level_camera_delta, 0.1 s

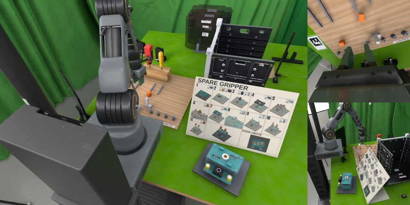R -136 692 856, 3 100 4, 82 0 -58, 30. Base. Camera 851, -5 71 70, 100 7 0

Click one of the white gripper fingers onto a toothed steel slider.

R490525455497504502500 B500500500
